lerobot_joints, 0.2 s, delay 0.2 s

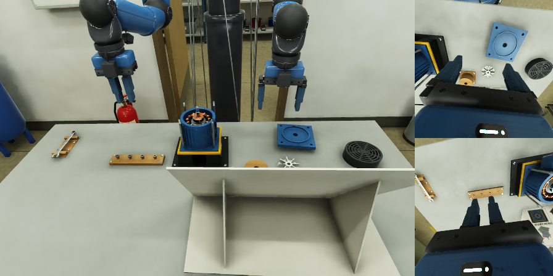R joints 10 5 106 0 -111 -10, 450 -281 201, 0 0 -100, 0 100 0, 23. L joints -11 -1 102 0 -102 3, 426 150 146, 0 0 -100, 13 99 0, 92. Torso joints 840. Camera 1042 -4 525, -78 -7 -63, -5 100 -6
{"right_j1.pos": 10.1, "right_j2.pos": 4.5, "right_j3.pos": 106.4, "right_j4.pos": 0.0, "right_j5.pos": -110.8, "right_j6.pos": -10.3, "right_grip.pos": 24, "left_j1.pos": -10.5, "left_j2.pos": -0.6, "left_j3.pos": 102.4, "left_j4.pos": 0.2, "left_j5.pos": -101.6, "left_j6.pos": 3.1, "left_grip.pos": 98, "t1.pos": 840.1}

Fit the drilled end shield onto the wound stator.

{"right_j1.pos": 10.1, "right_j2.pos": 4.5, "right_j3.pos": 106.4, "right_j4.pos": 0.0, "right_j5.pos": -110.8, "right_j6.pos": -10.3, "right_grip.pos": 24, "left_j1.pos": -2.9, "left_j2.pos": -3.2, "left_j3.pos": 100.0, "left_j4.pos": -0.1, "left_j5.pos": -96.8, "left_j6.pos": -6.0, "left_grip.pos": 98, "t1.pos": 840.1}
